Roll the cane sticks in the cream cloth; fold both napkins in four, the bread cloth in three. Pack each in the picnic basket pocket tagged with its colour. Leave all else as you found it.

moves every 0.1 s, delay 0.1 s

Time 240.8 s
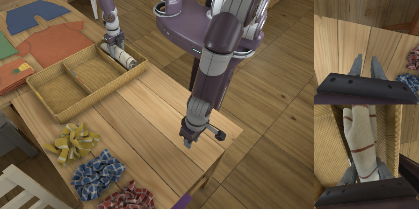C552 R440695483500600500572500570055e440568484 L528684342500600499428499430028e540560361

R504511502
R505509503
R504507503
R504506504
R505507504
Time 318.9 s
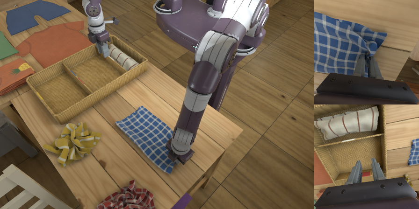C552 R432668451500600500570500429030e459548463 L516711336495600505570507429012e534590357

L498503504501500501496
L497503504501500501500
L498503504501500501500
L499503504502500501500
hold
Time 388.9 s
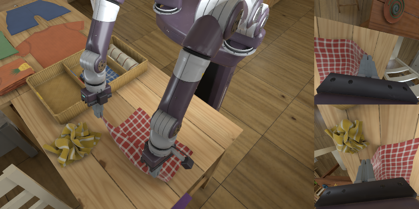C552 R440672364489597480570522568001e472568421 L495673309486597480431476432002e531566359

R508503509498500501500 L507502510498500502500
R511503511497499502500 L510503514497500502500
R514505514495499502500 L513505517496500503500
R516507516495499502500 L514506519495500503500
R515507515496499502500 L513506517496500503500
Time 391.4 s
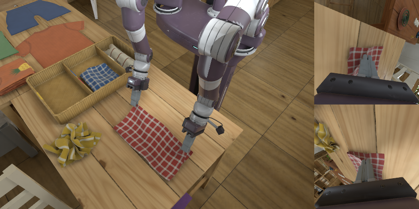C552 R470698397480582447560553560001e477583417 L524699342469581450442442442002e536584360

R503505505499500501500 L505505505
R503503504 L503503503
Re494506489
Re493504489 L501499501
Re493504490
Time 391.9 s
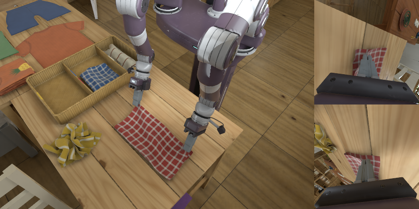C552 R471701399479582446559554560001e477587416 L526702343469580449442441443002e536589360

Re493504490
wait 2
R500501502 L501500501
R501502503 L501501501
R501504504 L502503502
R501505505 L503504502
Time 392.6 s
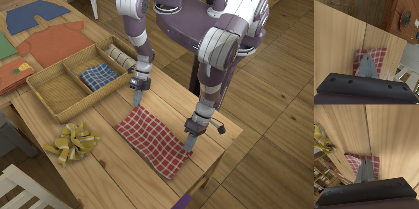C552 R471702400479582446559554560001e477588416 L527703343469580449442441443002e536589360

R501505506 L504505503
R501505506 L504505503
R501506506 L504505503
R500505505 L504504503
R500504505 L503503502
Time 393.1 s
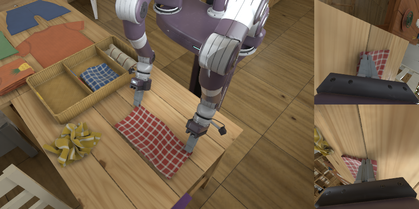C552 R472706402479582446559554560001e476592417 L529706344469580449442441443002e537593359

R501503504 L502502501
hold
L501499501
hold
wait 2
R500500501500500500515 L500499501500500501514
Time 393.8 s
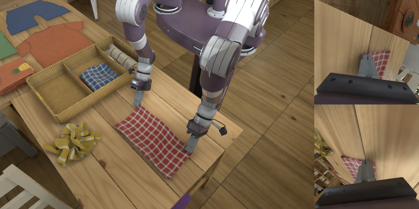C552 R472707403479582446559554560001e476594417 L529707345469580449442441443002e538594358

R500500501500500500505 L500499501500500501505
hold
R501499501499500500508 L500499501499500500497
hold
hold
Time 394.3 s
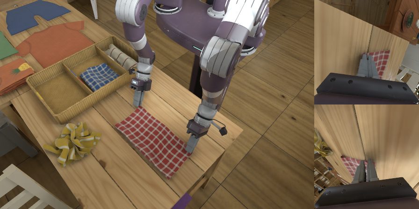C552 R472707403479581446559555559010e476594417 L529707344468579448443440444004e538594358

R500499501
hold
R500499501500500500506 L501499501500500500508
hold
R500498502 L501498502
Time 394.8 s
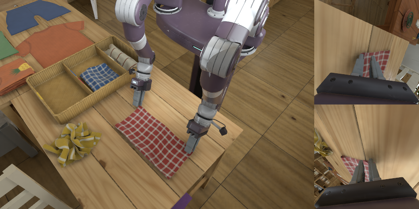C552 R472707403479581446559555559016e476594417 L530707344468579448443440444021e538595358

R502497505 L502497505
R503497508 L505497508
R503496510 L507496509
R503495510500500500505 L507496509500500500504
R502491510 L506491508
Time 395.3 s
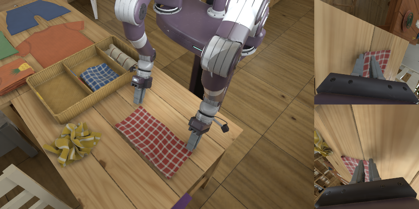C552 R473705406479581446559555559016e475594417 L532706347468580448443441444021e539594359

R500486510500500500508 L504486506500500500509
R497479509 L502479504
R495475508 L501475503
R495477506 L500477501
R496482504 L500483501
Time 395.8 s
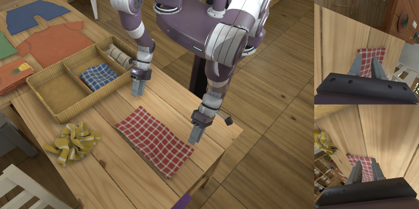C552 R472696411479582446559554559029e473586421 L533696350468580448443441444030e540586360

R498489502 L500491500
R499496501 L500496500
hold
hold
R499498502501503501500 L500499500501498500500
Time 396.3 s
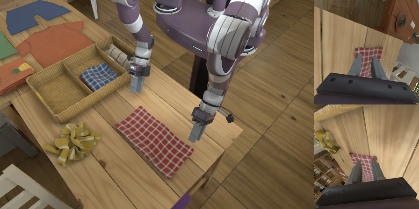C552 R471692411479582446559554559029e471581423 L533693349468580448443441444030e540581361

R497496504503507501500 L499500499503496500500
R495494507503510499500 L498500497505494501500
R492492509502511496500 L497500496507492502500
R489490511502513494500 L496500495509490503500
R487489513502515492500 L495501495510488503500
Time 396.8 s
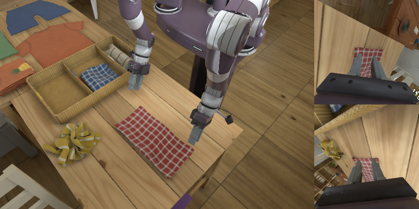C552 R468690414474584453570550552029e473576423 L532693348472583453450445433030e540579361

R487488513502516492500 L495500494511487502500
R487488513503516492500 L494500494511487502500
R487488513503516492500 L494500494511486502500
R488488514503516492500 L495501494510486501500
R488488513503516492500 L495501494510486501500
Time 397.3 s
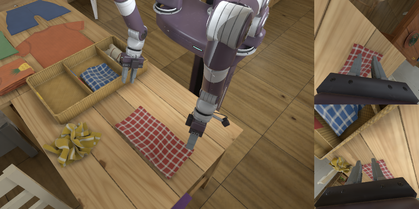C552 R460684421475590465588536530029e468565431 L529694344478591464472459413030e539573361

R488488513503517492500 L494501494509487501500
R488487513503517492500 L495501494509486501500
R488488513504516493500 L495501495509486500500
R488490514504516493500 L495501495508486500500
R487491514503517493500 L495502494507485501500
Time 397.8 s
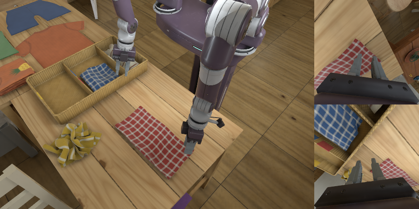C552 R454677427480595477598522503029e466554439 L526695340485596475497474404030e538571360

R486493514502517494500 L495504495507484501500
R486494515503516495500 L496506495507484501500
R487495515503516495500 L496506496507484501500
R487495515502516494505 L496506496506483500500
R487495515502516494500 L496506496506483499500
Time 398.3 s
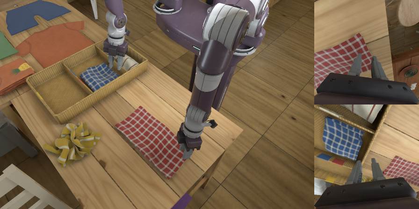C552 R447674435485598487596511474031e463549447 L523698337490598484526487404030e537573358

R486495516503516495500 L495506497506483500500
R486495515503516495500 L496507497506483500500
R487495515503516495500 L496507496506483499500e498511497
R487494515502516495500e496500508 L496507496506483498500e497511498
R487494515502516495503e492499511 L496506496505483497500
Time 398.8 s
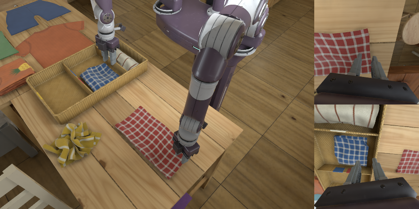C552 R439672442493600495584504447034e459548454 L521703335495600493556497417030e535578356

R488495514502514495500 L497505497505484498500
R490496512502512496500 L497505497504487498500
R494497508502509497500 L498503498502491499500
R496497505501505498500 L499501499501494499500
R499498503501502499500 L500500500501497500500
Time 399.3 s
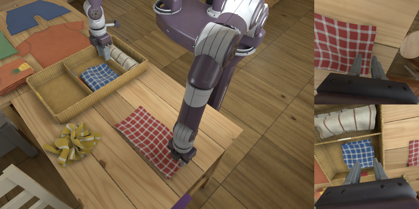C552 R434670448500600500571500429037e456547459 L519706333500600499574500432030e533583355

hold
R501500501 L501499500
hold
hold
hold
L500501501
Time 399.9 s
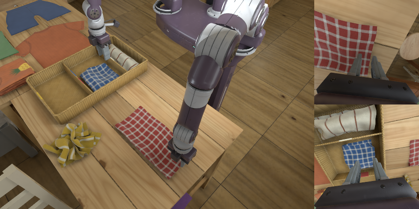C552 R433670448500600500570500429037e455547459 L519706333500600500575500434030e533583355

L500504501501500501500
L500507501502500502500
L501508500502500503504
L501508501502500503500
L501506500502500502500
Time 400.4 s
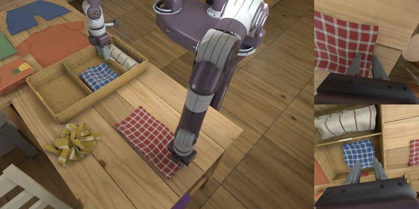C552 R433670448500600500570500429037e455547459 L519709333497600503575504434034e534586353

L501505501
L501504501
L500502501
L500503501
hold
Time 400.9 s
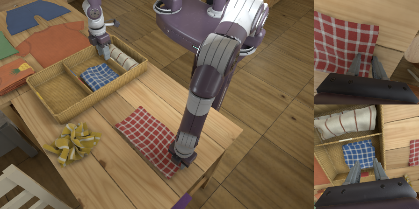C552 R433670448500600500570500429037e455547459 L519711333496600504575506434034e535589353

hold
hold
L500503502501500501494
L499503503
L498502503501500501494
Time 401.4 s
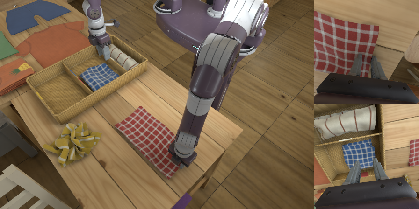C552 R433670448500600500570500429037e455547459 L519711333496600504575506434028e535589353

L498503503502500501500
L497502503502500502495
L497502504
L497502504501500501495
L497502504
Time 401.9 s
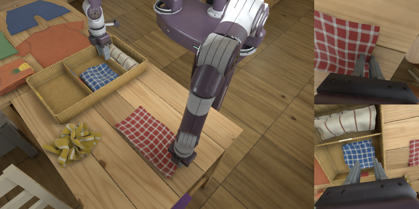C552 R433670448500600500570500429037e455547459 L518711334495600505575507434015e535589353

L497502503502500501495
L497502503502501502500
L498503503501501502496
L497503503
L497503504501500501495
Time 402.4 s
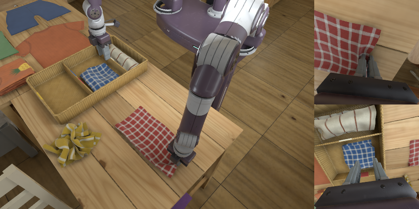C552 R433670448500600500570500429037e455547459 L517711335493600506574509434010e534589353

L498503503501500501495
L499503503
L500503503501500500500
hold
L501504502501500500500
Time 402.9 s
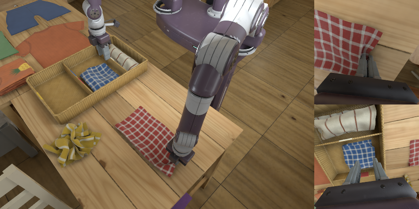C552 R433670448500600500570500429037e455547459 L516711335492599507574511434008e534589353

hold
hold
L501502503
L500500503
L500498503500500500500
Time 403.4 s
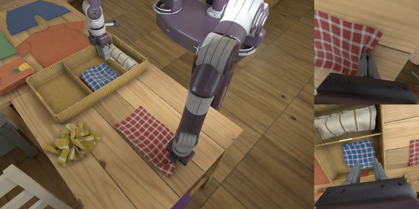C552 R433670448500600500570500429037e455547459 L516710336492599508574511434007e534589353

L500495502499500500500
L500491502
L500489503499500500500
L499487503498500500500
L498485503
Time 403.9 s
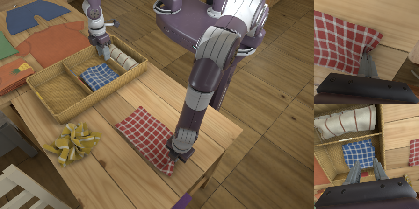C552 R433670448500600500570500429037e455547459 L515706337492599506574510434002e534585355

L497484504498500500500
L496483505498500499500
L495482506497500500500
L494481507497500500500
L494482508497500500500
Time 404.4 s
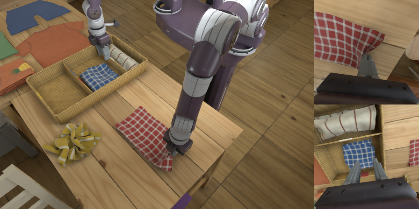C552 R433670448500600500570500429037e455547459 L513698339492600501574507433002e533577358

L495484506497500500500
L496489505
L498493503499500500500
hold
L500498501
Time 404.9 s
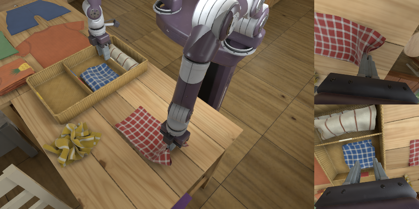C552 R433670448500600500570500429037e455547459 L510692341493600497574504433002e531570363

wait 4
L501500500
L502500499
hold
hold
hold
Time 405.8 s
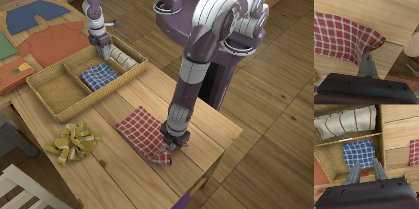C552 R433670448500600500570500429037e455547459 L510692341493600498574504433002e531570363

L499497503499500500500
L496494505498500500500
L493490508497500499500
L491488512496499499500
L488485514495499499500
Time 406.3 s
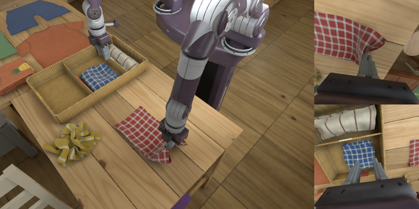C552 R433670448500600500570500429037e455547459 L508690343493600495574502433002e529567365

L486482516494500498500
L485483518493500497500
L484484518493500498500
L483487519493499498500
L483490519493499498500
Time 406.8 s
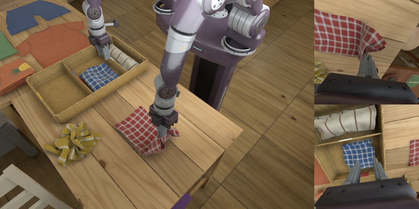C552 R433670448500600500570500429037e455547459 L500681351497599484575491434002e525561379

L482493520493499497500
R501499500 L482496520493500497500
L482498520493500497500
L483500520493500498500
L483504520494500498500
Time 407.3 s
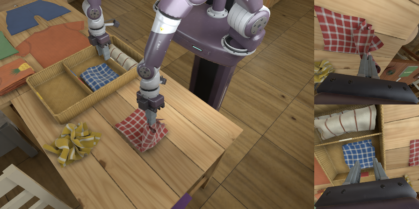C552 R433670448500600500570500429037e455547459 L490678361503595470574478437002e520563393

L483507519494500497500
L483508518494500497500
L483509518494499498500
L485511518495499498500
L486512517495500497500
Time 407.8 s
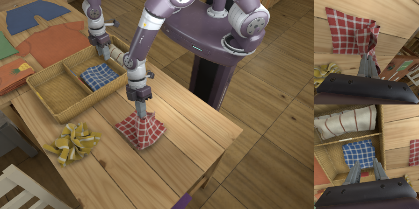C552 R433670448500600500570500429037e455547459 L480682371508591459573467441002e512571403

L487512514495500497500
L488513513496500498500
L489514512497500498500
L490515511497500498500
L491515511497500498500
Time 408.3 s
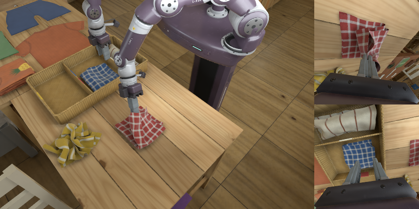C552 R433670448500600500570500429037e455547459 L472689379514587452572458444002e505583411

L491515511497500498500
L492514510497500499500
L494514508498500499500
L495512506
L496512504
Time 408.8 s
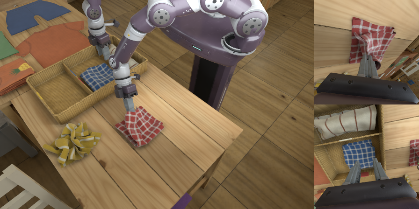C552 R433670448500600500570500429037e455547459 L467697384518583448570452447002e500595416

L497511503
L498509503
L499506502
L500504502
hold
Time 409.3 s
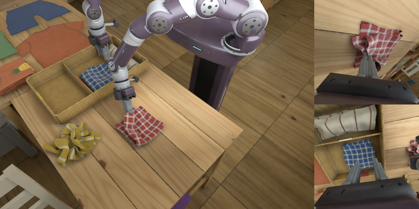C552 R433670448500600500570500429037e455547459 L465703386518583448570452447002e499601417

hold
hold
hold
L501501501502499500500
L501502502505499499500
L501503502509499499500
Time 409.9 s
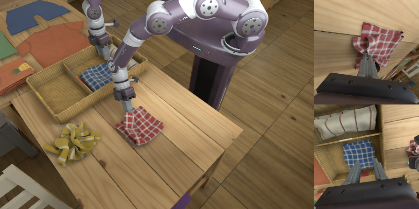C552 R433670448500600500570500429037e455547459 L465704386518584450570453447002e499602417

L501504502511499499500
L501504502510499499500
L501502502507499498500
L501500502504499499500
hold
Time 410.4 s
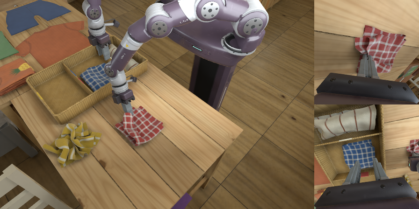C552 R433670448500600500570500429037e455547459 L465706388521591464570460441002e498602412

hold
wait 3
L502499499
hold
hold
hold
